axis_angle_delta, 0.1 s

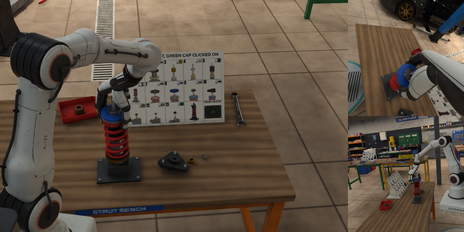R 523 -90 943, -18 -7 -98, 54 83 -16, 65, tips 22 24 176, 34 111 178, 9 110 178, -14 61 79, -31 59 72. Base. Camera -550 -407 1861, 77 9 -63, 13 -99 2

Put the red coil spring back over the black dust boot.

position: 0.0 0.1 0.0; rotation: 0.37 0.83 0.42 0.1; gripper: 6.3; thumb: 0.0 -0.1 0.0; index: 0.0 0.1 0.0; middle: 0.0 0.1 0.0; ring: 0.0 0.0 0.0; little: 0.1 0.0 0.1
base: 0.0 0.0 0.0
